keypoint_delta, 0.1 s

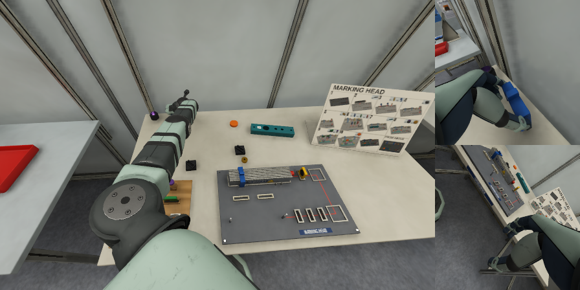R 542 471 -182, 0 100 0, -26 0 97, 51, tips 12 8 104, 20 71 105, 5 71 105, -8 34 56. L -254 611 740, 3 82 57, 100 0 -6, 50, tips 13 3 104, 13 -81 106, 5 -37 61, -8 -34 54. Base. Head 40 52. Camera 654, 0 78 62, 100 0 0

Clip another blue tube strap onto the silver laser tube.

R500500500501500496499500504t500499500i500500500m500500500r500500500 L500501500485499501515499499t500483502i500512502m500500497r500500499 B500500500
